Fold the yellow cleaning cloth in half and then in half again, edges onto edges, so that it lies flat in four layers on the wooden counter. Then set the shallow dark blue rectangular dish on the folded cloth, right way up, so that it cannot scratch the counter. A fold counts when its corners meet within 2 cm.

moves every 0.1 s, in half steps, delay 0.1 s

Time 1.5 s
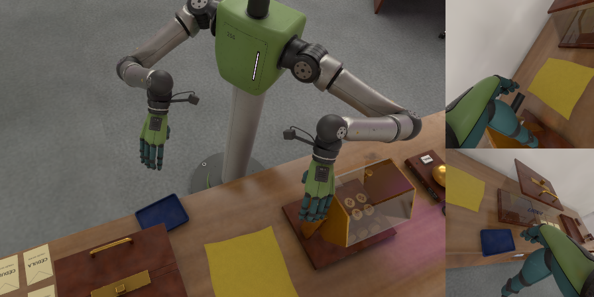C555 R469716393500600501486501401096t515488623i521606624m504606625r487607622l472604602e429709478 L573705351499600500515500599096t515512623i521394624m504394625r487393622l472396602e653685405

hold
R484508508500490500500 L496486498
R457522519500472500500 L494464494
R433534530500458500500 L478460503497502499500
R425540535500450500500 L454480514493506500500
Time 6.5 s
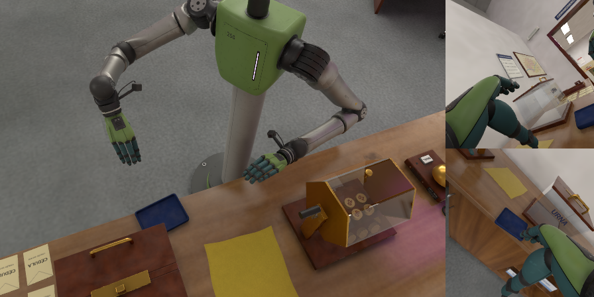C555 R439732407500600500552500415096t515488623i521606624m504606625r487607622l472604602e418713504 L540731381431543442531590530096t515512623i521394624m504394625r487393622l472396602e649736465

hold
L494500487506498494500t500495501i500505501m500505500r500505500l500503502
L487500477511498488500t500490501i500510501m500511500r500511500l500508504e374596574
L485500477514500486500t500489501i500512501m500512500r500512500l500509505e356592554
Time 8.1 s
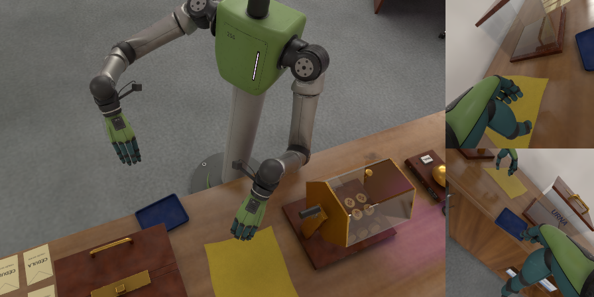C555 R439732407500600500553500415096t515488623i521606624m504606625r487607622l472604602e418713503 L535753346498600502539498592050t515486624i521421625m504420625r488420622l473418609e589754420

L521556481518472488500
L513552491512484492500
L505548497
L500530500
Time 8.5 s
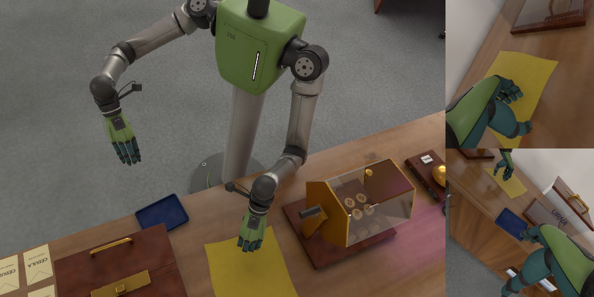C555 R439732407500600500553500415096t515488623i521606624m504606625r487607622l472604602e418713504 L538765344503599513526487596050t515486625i521420625m504420625r488420622l473418609e588754421

L500512500
hold
hold
hold
L500502500497500499500
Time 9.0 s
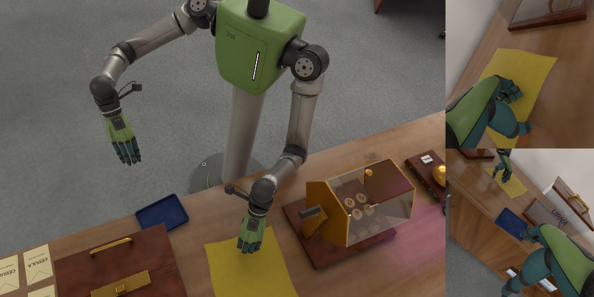C555 R439732407500600500552500415096t515488623i521606624m504606625r487607622l472604602e418713504 L538766344503599512526487596050t515486625i521420625m504420625r488420622l473418609e588755421

L500506500
L500510500
L500512500
L500512500
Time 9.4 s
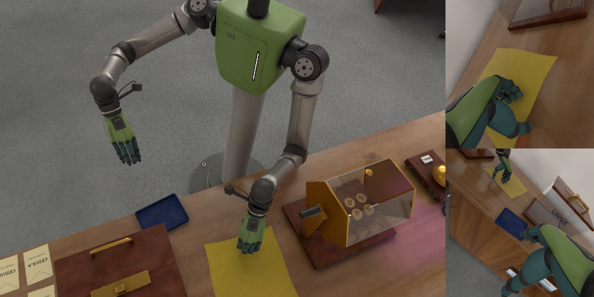C555 R439732407500600500552500415096t515488623i521606624m504606625r487607622l472604602e418713504 L538768343503599511526488596050t515486625i521421625m504420625r488420622l473418609e589755422

L500500500
hold
hold
hold
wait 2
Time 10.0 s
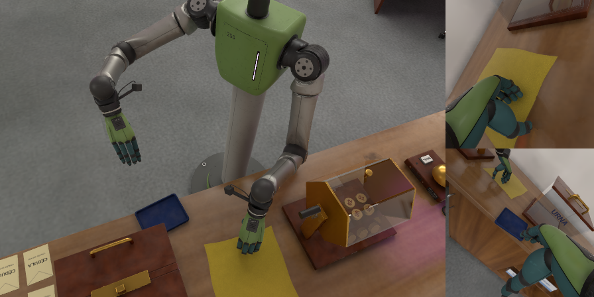C555 R439732407500600500553500415096t515488623i521606624m504606625r487607622l472604602e418713504 L538768343503599511526488596050t515486625i521421625m504420625r488420622l473418609e588755422

L500504500
L500506500
hold
hold
L499506503
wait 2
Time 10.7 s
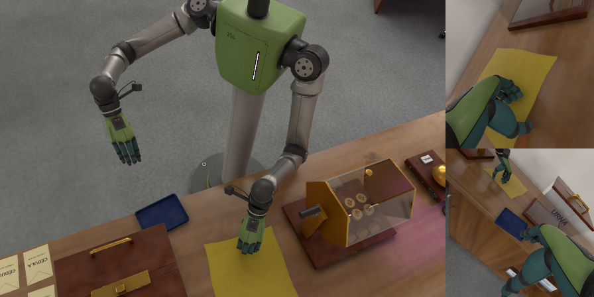C555 R439732407500600500553500415096t515488623i521606624m504606625r487607622l472604602e418713504 L538768343503599511526489596050t515486625i521421625m504420625r488420622l473418609e589755423

L498506504
L486506514502496499500
L470506524503490498500
L463506531503488498500i501500500
L463506531504490499500
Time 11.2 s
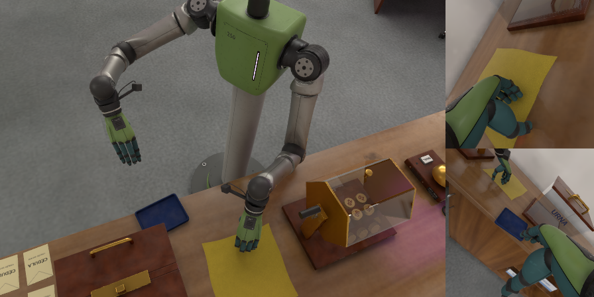C555 R439732407500600500552500415096t515488623i521606624m504606625r487607622l472604602e418713504 L534768347503599511521489597050t515486625i520421625m504420625r488420622l473418609e585756425

L463506531503490501500
L462506533502490499500
L462504533502490499500
L463504531502492499500
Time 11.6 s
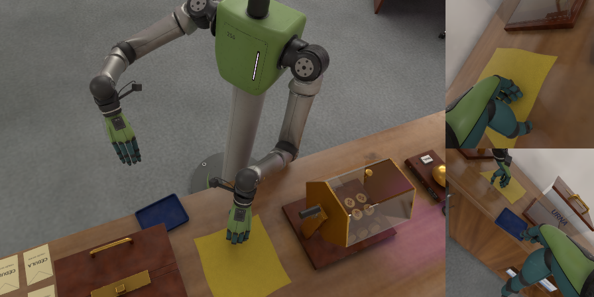C555 R439732407500600500553500415096t515488623i521606624m504606625r487607622l472604602e418713504 L526768353502599512514488598050t515486625i521421625m504420625r488420622l473418609e578757428

L464504529502492499500i501499501
L467504526502492499500
L481504518i501500501
hold
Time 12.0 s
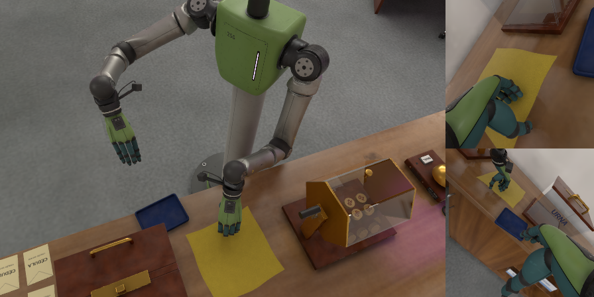C555 R439732407500600500553500415096t515488623i521606624m504606625r487607622l472604602e418713504 L519768359501599512508488599051t515486625i521419626m504420625r488420622l473418609e574758431

hold
L498506501
L501498497500500500500i500502499
L513484487501496502500e517492472
L526470473501490502500e537482447
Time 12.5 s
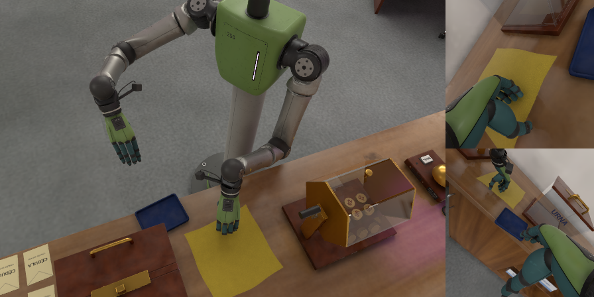C555 R439732407500600500552500415096t515488623i521606624m504606625r487607622l472604602e418713504 L520767358501599512506488599050t515486625i522421625m504420625r488420622l473418609e575757428

L544472454497482499500e542478444
L557482441496474498500i499499500e525484462
L564492434494470499500e507490481
L564498434494472499500
